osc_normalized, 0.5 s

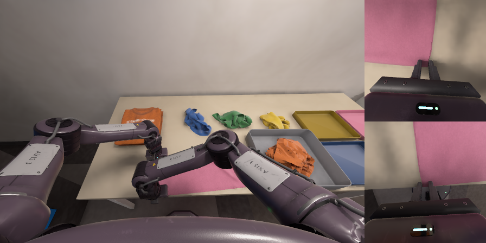R 269 116 14, 9 -5 -99, 9 -99 6, 17. L 430 129 14, -12 -6 -99, -9 99 -5, 18. Base. Head 0 50. Camera 131 2 759, 64 0 -77, 0 -100 0

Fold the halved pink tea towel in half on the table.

[0.003, -0.021, 0.001, 0.001, -0.002, -0.003, 0.87, -0.002, -0.026, 0.002, -0.001, -0.004, -0.003, 0.86, 0.000, 0.000, 0.000, 0.000, 0.000]
